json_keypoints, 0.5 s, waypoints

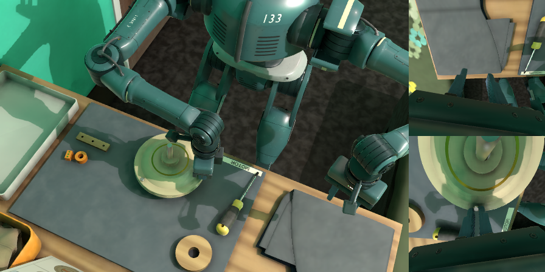R 409 26 74, -1 -1 -100, -95 -33 1, 10. L 401 363 191, 0 0 -100, -26 -97 0, 40. Base. Camera 938 228 1104, -51 -20 -83, -42 91 4
{"right": {"points": [410.4, 27.3, 194.3, 423.6, 30.9, 74.2, 395.2, 21.1, 74.5]}, "left": {"points": [401.0, 363.2, 310.7, 393.0, 333.7, 190.8, 408.5, 392.0, 190.6]}, "base": [0.0, 0.0, 0.000]}

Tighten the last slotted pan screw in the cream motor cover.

{"right": {"points": [418.4, 25.1, 194.3, 432.4, 8.9, 74.1, 400.7, 40.8, 74.6]}, "left": {"points": [401.1, 363.3, 311.3, 393.3, 333.8, 191.3, 408.9, 392.8, 191.3]}, "base": [0.3, 0.6, 0.000]}
